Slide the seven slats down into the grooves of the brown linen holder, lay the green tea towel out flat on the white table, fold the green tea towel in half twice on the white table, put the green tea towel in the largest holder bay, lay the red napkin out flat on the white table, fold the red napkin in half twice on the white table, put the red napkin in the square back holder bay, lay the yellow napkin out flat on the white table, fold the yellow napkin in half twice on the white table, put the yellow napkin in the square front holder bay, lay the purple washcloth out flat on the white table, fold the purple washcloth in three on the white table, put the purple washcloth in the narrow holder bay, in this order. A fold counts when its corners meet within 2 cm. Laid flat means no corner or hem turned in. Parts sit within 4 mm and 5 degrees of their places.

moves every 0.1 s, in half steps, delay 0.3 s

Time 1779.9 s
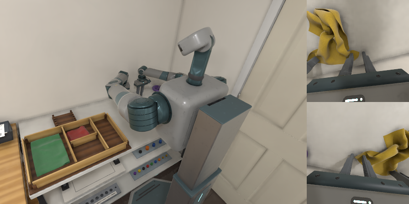C534 R492714586495600505427500431033e571638543 L450714566489597521412500453034e459631467

hold
hold
R500504497500500500496 L499506494500500500496
hold
hold
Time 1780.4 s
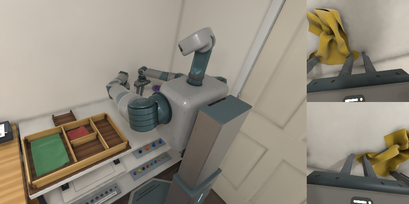C534 R492715586494600505428500431033e570639543 L450714566489597521412500453034e460631467

hold
hold
hold
hold
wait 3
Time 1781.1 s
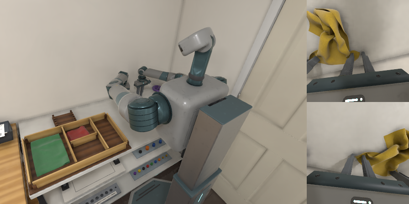C534 R492715586494600505428499431029e570639543 L450714566489597521412501453030e460631467

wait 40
R501504498501500498495 L499506494499500502495
hold
hold
hold
L498506493
hold
hold
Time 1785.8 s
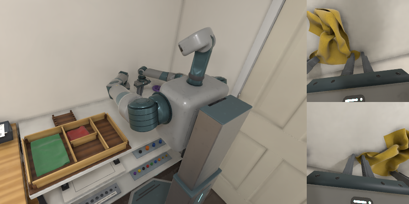C534 R492715586495600505428500431025e570639543 L451714566489597521411500454025e461631467

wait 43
R501504498502500501495 L498506493499500502495
hold
hold
R501504498501500498500 L498506493499500502497
hold
hold
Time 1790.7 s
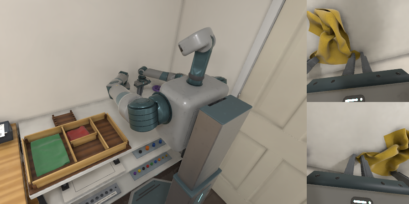C534 R492715586494600505428499431020e570639543 L451714566489597521411500454020e461631467

hold
R501504498500500500495 L498506493500500500497
hold
hold
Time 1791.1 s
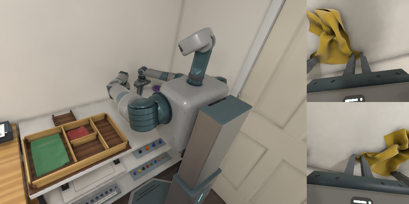C534 R492715586494600505428500431020e570639543 L451714566489597521411500454018e461631467

hold
hold
hold
R502504497501500498495 L496506492499500502495
hold
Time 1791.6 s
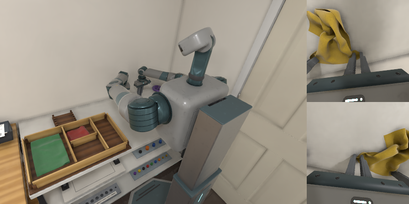C534 R492715586494600505428499431015e570639543 L451714566489597522411501454015e460631467

hold
hold
R501504498500500500496 L496506492499500502497
R501504498500500500496 L496506492499500502505
R501504498500500500495 L496506492499500502495
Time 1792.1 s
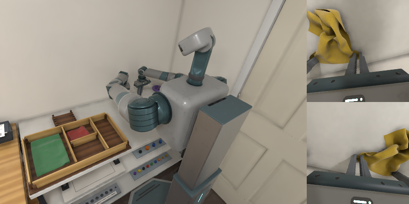C534 R492715586494600505428500431012e570639543 L451714566489597522411500454010e460631467

R501504498501500498495
hold
hold
hold
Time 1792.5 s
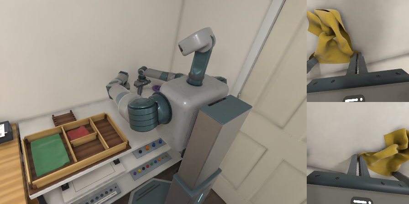C534 R492715586494600505428499431008e570639543 L451714566489597521411500454000e460631467

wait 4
R502502497 L496504495
L496502495
R501498498 L496498495
R501496498 L496494495500498500514
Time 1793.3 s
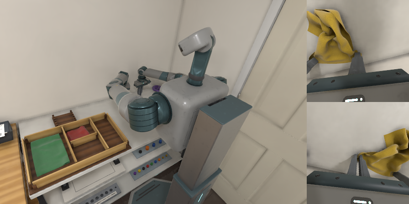C534 R492715586495600505428500431008e570639543 L451714566489597521411500454000e460631467

R501494498 L496490495500498500506
R502492497 L498484496501500498500
R501490496 L500482497501500498508
R501488496 L498484496502500497520
